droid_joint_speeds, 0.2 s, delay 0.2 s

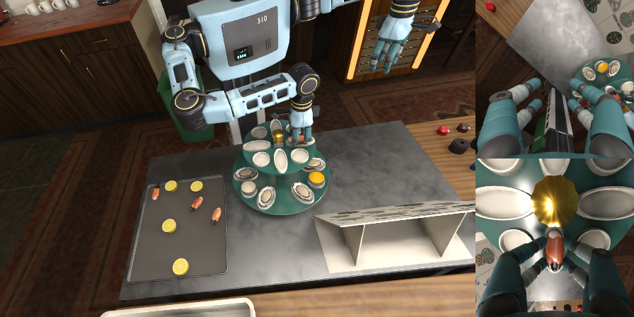R joints 78 16 -85 100 -102 93 106, 402 14 235, 0 0 -100, -92 38 0, 20, tips 19 -17 130, 19 19 131, -19 18 131, -19 -18 131. L joints 105 71 -84 116 -76 106 -17, 402 294 402, 0 0 -100, 44 -90 0, 41, tips 18 29 131, 19 -28 132, -19 -28 131, -19 29 131. Torso joints 811. Base. Camera 864 -310 824, -63 14 -77, 39 91 -15

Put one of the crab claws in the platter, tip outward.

[0.00, 0.00, 0.00, 0.00, 0.00, 0.00, 0.00, 0.81, 0.000, -0.032, 0.006, 0.000, 0.055, 0.015, 0.000, 0.053, 0.015, 0.000, -0.051, 0.013, 0.00, 0.00, 0.00, 0.00, 0.00, 0.00, 0.00, 0.63, 0.000, 0.000, 0.000, 0.000, 0.000, 0.000, 0.000, 0.000, 0.000, 0.000, 0.000, 0.000, 0.000, 0.000, 0.000, 0.00]
